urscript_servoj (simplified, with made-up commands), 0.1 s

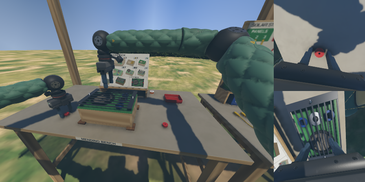R joints 118 10 -92 96 -63 90 1, 625 202 218, 0 0 -100, -100 8 0, 63. L joints 103 82 -95 121 95 -96 107, 593 496 15, 0 0 -100, 93 -37 0, 46. Torso joints 455. Camera 152 12 397, 90 6 -42, 7 -100 0
right: servoj([2.0667, 0.1719, -1.5978, 1.6738, -1.0914, 1.5790, 0.0102])
right: rq_move(109)
left: servoj([1.8052, 1.4390, -1.6650, 2.1147, 1.6618, -1.6701, 1.8691])
left: rq_move(149)
set_torso([0.455])

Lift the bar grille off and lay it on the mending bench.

right: servoj([2.0611, 0.1728, -1.6016, 1.6800, -1.0978, 1.5719, 0.0124])
left: servoj([1.8052, 1.4391, -1.6650, 2.1138, 1.6622, -1.6702, 1.8683])
